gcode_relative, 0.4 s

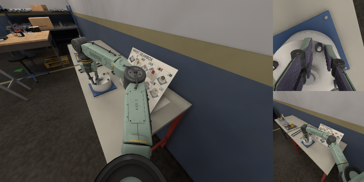R 813 209 95, 0 0 -100, -2 100 0, 21. Base. Head -8 42. Camera 239 -12 490, 73 -10 -67, -14 -99 0

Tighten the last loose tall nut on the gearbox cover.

G91 G1 X-0.4 Y2.5 Z0.8 A0.0 B-0.1 C26.4 S21.4
